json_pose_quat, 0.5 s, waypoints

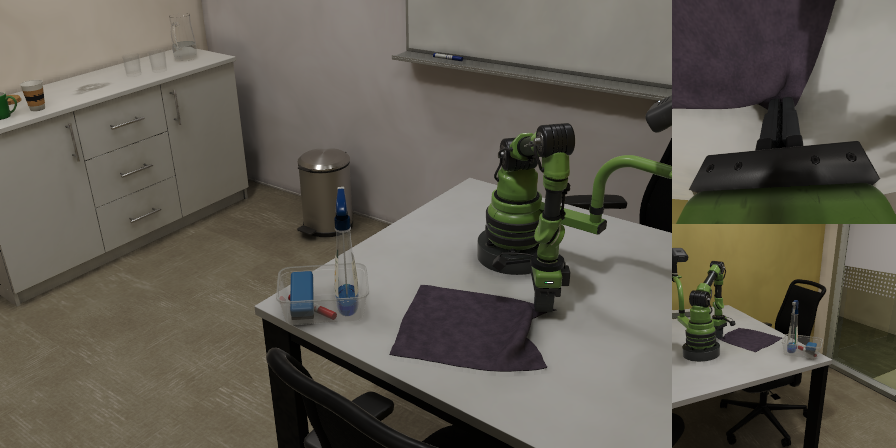R 166 174 15, 1 0 -100, -82 -57 0, 3. Camera 1471 820 960, -64 -62 -46, -67 74 -6
{"arm": {"position": [0.166, 0.174, 0.015], "rotation": [0.001, -0.887, 0.461, -0.002], "gripper": 0.003}}

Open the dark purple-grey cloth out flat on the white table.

{"arm": {"position": [0.144, 0.175, 0.088], "rotation": [-0.001, -0.944, 0.330, 0.000], "gripper": 0.004}}
